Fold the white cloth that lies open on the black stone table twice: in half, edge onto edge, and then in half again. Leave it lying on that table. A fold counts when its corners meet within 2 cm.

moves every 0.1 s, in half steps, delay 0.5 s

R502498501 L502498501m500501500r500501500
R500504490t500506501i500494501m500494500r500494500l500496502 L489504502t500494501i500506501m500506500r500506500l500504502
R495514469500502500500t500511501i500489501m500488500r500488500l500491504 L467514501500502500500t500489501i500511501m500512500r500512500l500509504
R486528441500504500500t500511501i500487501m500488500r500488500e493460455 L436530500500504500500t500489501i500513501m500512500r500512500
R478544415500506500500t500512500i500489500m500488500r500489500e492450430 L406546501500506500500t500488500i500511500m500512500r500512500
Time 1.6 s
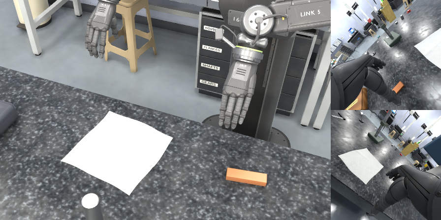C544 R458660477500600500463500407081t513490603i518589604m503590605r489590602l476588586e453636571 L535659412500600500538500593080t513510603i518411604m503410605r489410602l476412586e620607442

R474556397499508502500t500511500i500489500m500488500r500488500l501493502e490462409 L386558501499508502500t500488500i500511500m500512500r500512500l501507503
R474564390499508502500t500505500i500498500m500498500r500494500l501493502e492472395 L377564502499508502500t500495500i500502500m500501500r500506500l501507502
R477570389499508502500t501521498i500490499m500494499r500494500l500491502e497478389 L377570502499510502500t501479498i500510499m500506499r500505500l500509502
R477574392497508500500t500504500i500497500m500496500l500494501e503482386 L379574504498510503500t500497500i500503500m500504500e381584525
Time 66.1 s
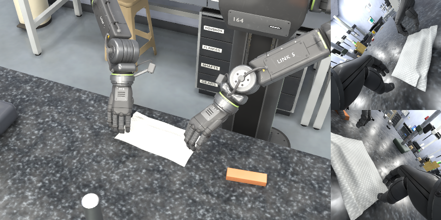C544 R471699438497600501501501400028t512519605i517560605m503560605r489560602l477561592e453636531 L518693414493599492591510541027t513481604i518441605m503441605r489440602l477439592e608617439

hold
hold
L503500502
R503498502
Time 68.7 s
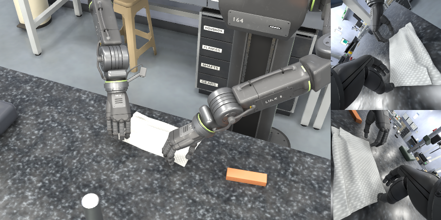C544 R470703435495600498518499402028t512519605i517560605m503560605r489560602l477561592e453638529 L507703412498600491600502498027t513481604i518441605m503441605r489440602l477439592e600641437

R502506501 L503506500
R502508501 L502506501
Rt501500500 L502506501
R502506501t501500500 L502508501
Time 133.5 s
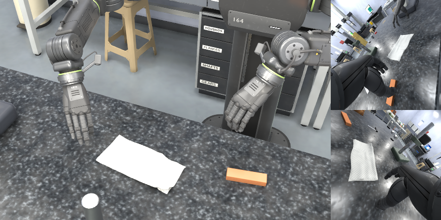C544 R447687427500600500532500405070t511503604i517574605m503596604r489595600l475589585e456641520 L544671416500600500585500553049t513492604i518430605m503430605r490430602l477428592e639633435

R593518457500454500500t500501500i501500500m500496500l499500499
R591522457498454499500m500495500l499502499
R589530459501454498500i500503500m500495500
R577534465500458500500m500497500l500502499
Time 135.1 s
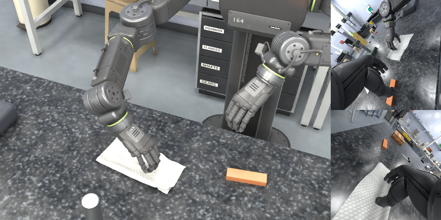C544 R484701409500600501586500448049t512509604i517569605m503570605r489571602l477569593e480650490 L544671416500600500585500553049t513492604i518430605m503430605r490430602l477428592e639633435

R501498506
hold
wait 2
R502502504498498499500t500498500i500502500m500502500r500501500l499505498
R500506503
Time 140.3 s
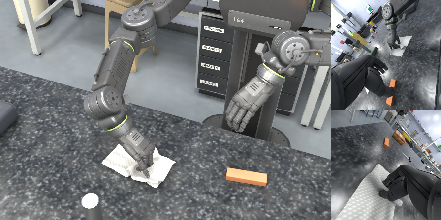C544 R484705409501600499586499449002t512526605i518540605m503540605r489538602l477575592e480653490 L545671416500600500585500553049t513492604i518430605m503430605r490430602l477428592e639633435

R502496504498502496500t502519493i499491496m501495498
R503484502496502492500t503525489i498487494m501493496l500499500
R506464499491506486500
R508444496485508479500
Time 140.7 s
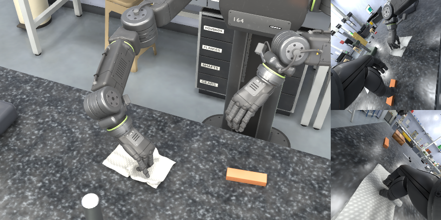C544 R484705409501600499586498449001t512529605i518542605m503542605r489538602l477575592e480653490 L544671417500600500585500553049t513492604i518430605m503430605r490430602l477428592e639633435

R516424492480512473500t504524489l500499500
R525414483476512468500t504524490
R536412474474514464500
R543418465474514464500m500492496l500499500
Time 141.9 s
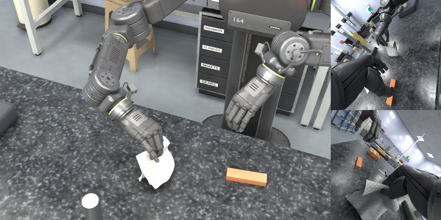C544 R495681398534590472569456443000t511532604i517542605m501542605r489538602l477572592e474654495 L544671416500600500585500553049t513492604i518430605m503430605r490430602l477428592e639633435

hold
Rl500499500
hold
Rt504524489
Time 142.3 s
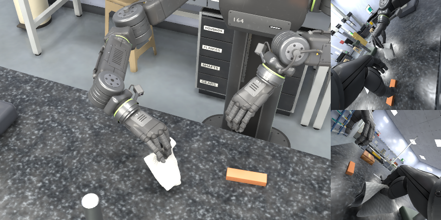C544 R498679396538587468566450443000t512532604i519542605m505542606r489538602l477570592e475654495 L544671416500600500585500553049t513492604i518430605m503430605r490430602l477428592e639633435

hold
hold
hold
hold
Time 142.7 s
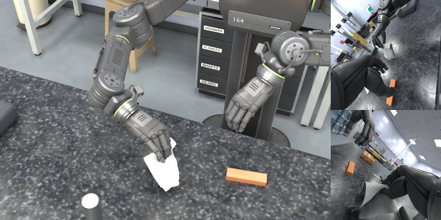C544 R498679396538587468566450443000t511532604i519542605m502541606r489538602l477570592e475654495 L544671416500600500585500553049t513492604i518430605m503430605r490430602l477428592e639633435

hold
hold
hold
hold
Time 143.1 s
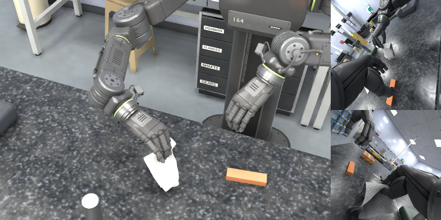C544 R498679396538587468566450443000t511532604i519542605m502541606r489538602l477569592e475654495 L544671416500600500585500553049t513492604i518430605m503430605r490430602l477428592e639633435

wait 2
R492506511
R481514523
R462522539
R446528550497500500500
R438530559
R434536561
R435540559
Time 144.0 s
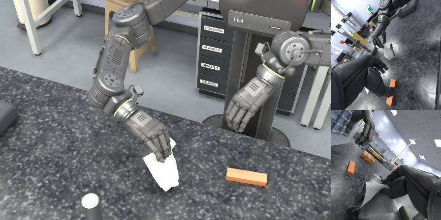C544 R498680397538587468566450443000t511532604i519542605m502541606r489538602l477569592e475654495 L544671416500600500585500553049t513492604i518430605m503430605r490430602l477428592e639633435

R438544559
R440550555
R445554552500500500500e487520532
R453556545e492518524
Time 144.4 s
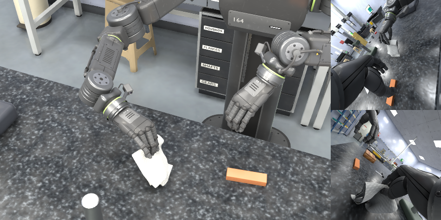C544 R488685405538586467566450444000t511532604i519542605m502541606r489538602l477569592e468659503 L544671416500600500585500553049t513492604i518430605m503430605r490430602l477428592e639633435

R460554538
R472544529
R479534522
R489520515
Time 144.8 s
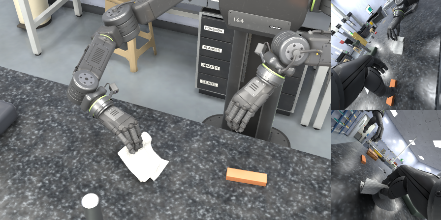C544 R478693413538586467566450444000t511532604i519542605m502541606r489538602l477569592e465663510 L544671416500600500585500553049t513492604i518430605m503430605r490430602l477428592e639633435

R496510509
hold
hold
hold
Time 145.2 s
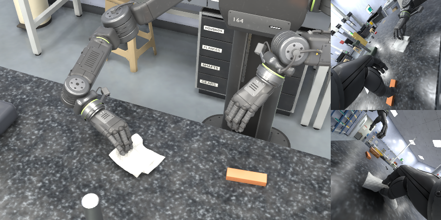C544 R472701418538586467565450444000t511532604i519542605m502541606r489538602l477569592e464665513 L544671416500600500585500553049t513492604i518430605m503430605r490430602l477428592e639633435

hold
hold
R503498500
hold
hold
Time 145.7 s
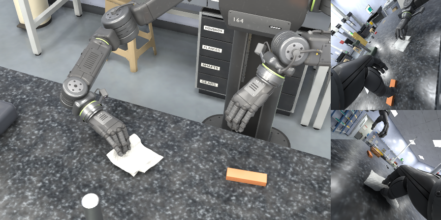C544 R471702419538586467566450444000t511532604i519542605m502541606r489538602l477569592e464666513 L544671416500600500585500553049t513492604i518430605m503430605r490430602l477428592e639633435

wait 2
R506488499502500504500
R511474495505500506500
R517454490511500513500
R524434490514498515500
R543416506514496518500
R558406525516496519500e472440522
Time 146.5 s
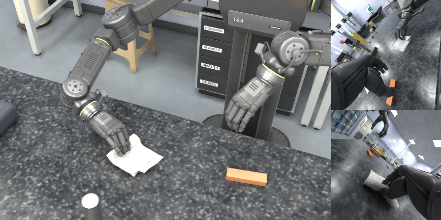C544 R471702419538586467566450444000t511532604i519542605m502541606r489538602l477569592e464666513 L544671416500600500585500553049t513492604i518430605m503430605r490430602l477428592e639633435

R561408522518494520500e481436509
R555416506519494521500e499434484
R552438483518494520500e517444456
R552462469514494518500
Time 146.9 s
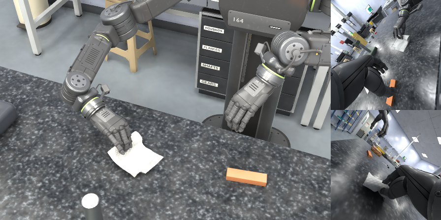C544 R474695418532590472569457441000t511532604i519542605m502541606r489538602l477569592e462660512 L544671416500600500585500553049t513492604i518430605m503430605r490430602l477428592e639633435

R553492462512496514500
R557512460509498511500
R557522460
R557524460
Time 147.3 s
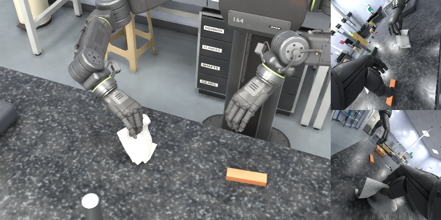C544 R481683420524595480574469440000t511532604i519542605m502541606r489538602l477569592e460652514 L544671417500600500585500553049t513492604i518430605m503430605r490430602l477428592e639633435

R549520466500500503500
R539512474
R525506486
hold
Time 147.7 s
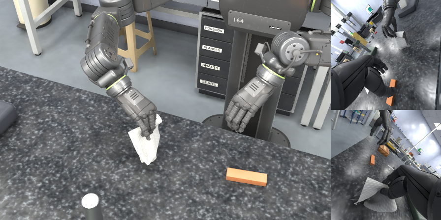C544 R490680414515598489578481440000t511532604i519542605m502541606r489538602l477569592e466647504 L544671416500600500585500553049t513492604i518430605m503430605r490430602l477428592e639633435

hold
R502498501
hold
hold
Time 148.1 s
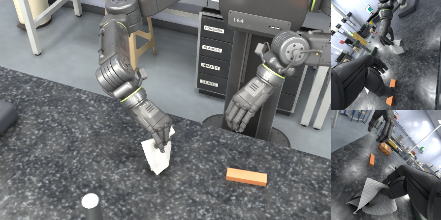C544 R498684408514599490578483440000t511532604i519542605m502541606r489538602l477569592e470648499 L544671416500600500585500553049t513492604i518430605m503430605r490430602l477428592e639633435

hold
hold
hold
hold
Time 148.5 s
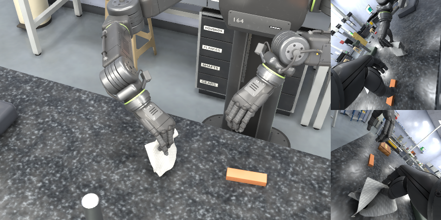C544 R498684408514598489578483440000t511532604i519542605m502541606r489538602l477569592e470648498 L544671416500600500585500553049t513492604i518430605m503430605r490430602l477428592e639633435

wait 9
R499488504502502501500
R497478508503504502500
R489466519505508506500
R479460532507510507500e478464524
R464460553510514510500
R452464569513516512500
R441474581515520513500
R437482587517520515500
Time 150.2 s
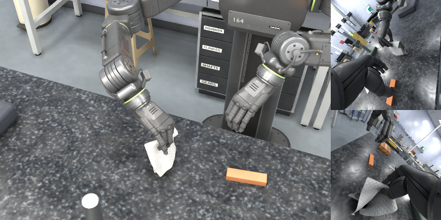C544 R498682408513599490578484439000t511532604i519542605m502541606r489538602l477569592e470647499 L544671416500600500585500553049t513492604i518430605m503430605r490430602l477428592e639633435

R434490588517520515500
R435494589517520515500
R435498589517520515500
R437502587518520513500e474482570
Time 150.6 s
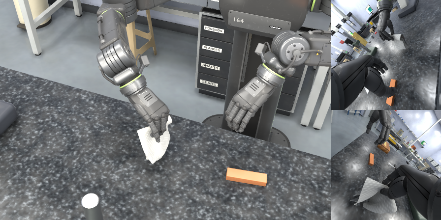C544 R492676416507600495573492433000t511532604i519542605m502541606r489538602l477569592e463641507 L544671416500600500585500553049t513492604i518430605m503430605r490430602l477428592e639633435

R441502581516518512500e479486564
R448504571515516511500
R459504557510512510500
R469504542507510507500
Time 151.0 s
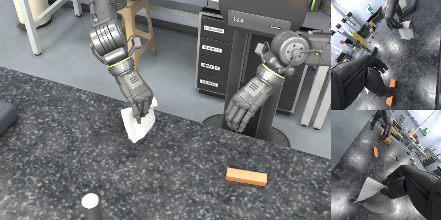C544 R481675430499600503565503424000t511532604i519542605m502541606r489538602l477569592e456638520 L544671416500600500585500553049t513492604i518430605m503430605r490430602l477428592e639633435

R483502527505506504500
R492500514503504502500
hold
hold
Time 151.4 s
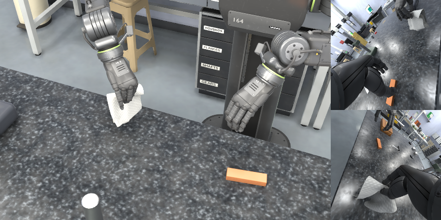C544 R472675442493599511558512419000t511532604i519542605m502541606r489538602l477569592e454637528 L544671416500600500585500553049t513492604i518430605m503430605r490430602l477428592e639633435

hold
hold
hold
hold
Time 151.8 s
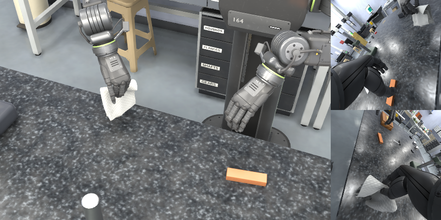C544 R468676447491599514554517417000t511532604i519542605m502541606r489538602l477569592e452637532 L544671416500600500585500553049t513492604i518430605m503430605r490430602l477428592e639633435

hold
hold
hold
R509506491506500505500
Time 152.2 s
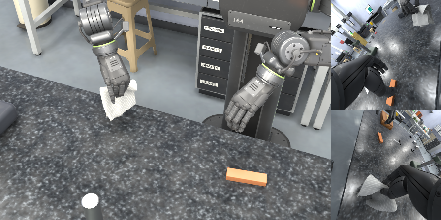C544 R468676447491598515554517417000t511532604i519542605m502541606r489538602l477569592e452637532 L544671416500600500585500553049t513492604i518430605m503430605r490430602l477428592e639633435

R517514480513500509500e513486458
R526526464516500512500e521482434
R534536453516500512500e527484426
R539542447513500509500e530494421
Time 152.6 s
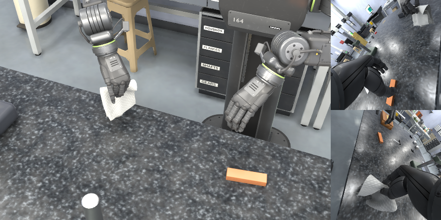C544 R468676447491598515554517417000t511532604i519542605m502541606r489538602l477569592e452637532 L544671416500600500585500553049t513492604i518430605m503430605r490430602l477428592e639633435

R541544443510500507500
R539544442
R541544441
R542544442497500500500
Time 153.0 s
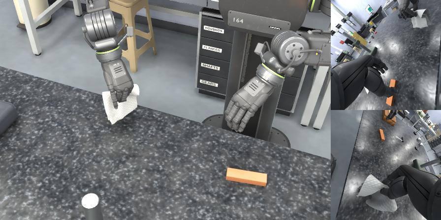C544 R471679443486597522553526419000t511532604i519542605m502541606r489538602l477569592e455634524 L544671416500600500585500553049t513492604i518430605m503430605r490430602l477428592e639633435

R542542442496500499500
R542540442492500497500
R539540442489500495500
R539540442486500492500
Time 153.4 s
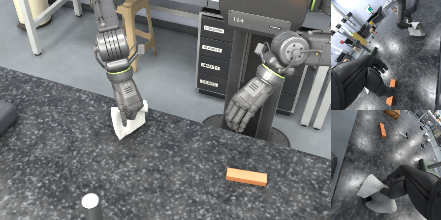C544 R477687433483595527552531420000t511532604i519542605m502541606r489538602l477569592e460636513 L544671416500600500585500553049t513492604i518430605m503430605r490430602l477428592e639633435

R539538442484500491500
R538534448484500491500
R534530453486500492500
R527522463487500493500
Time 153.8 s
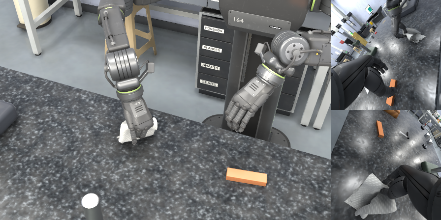C544 R483694424485596524552529420000t511532604i519542605m502541606r489538602l477569592e465639504 L544671416500600500585500553049t513492604i518430605m503430605r490430602l477428592e639633435

R520516472489500495500
R513508485
R506504495
hold
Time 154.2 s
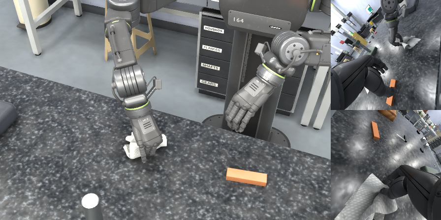C544 R489700414489598517553520418000t511532604i519542605m502541606r489538602l477569592e470644498 L544671416500600500585500553049t513492604i518430605m503430605r490430602l477428592e639633435

R502498501498500499500
hold
hold
Rt504520491i497488495m502495497r500503500
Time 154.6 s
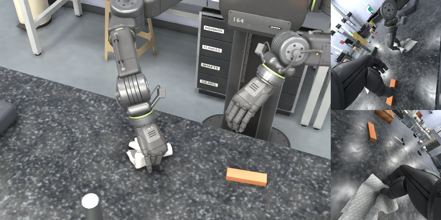C544 R492702411492599513554515417000t511532604i519542605m502541606r489538602l477569592e472647497 L544671416500600500585500553049t513492604i518430605m503430605r490430602l477428592e639633435

R502496501t502504498i499504500m501507500r499510501l500501500
Rt501484501i500523502m500523501r499527501l500502500
R504494498t501477501i499526501m500529501r500525500l500503500
R506492495t501475500i499526498m501522499r501521499
R509488491t500487499i499512497m501510498r501509499
R513482485500506500500i499506498m501502499r501505499
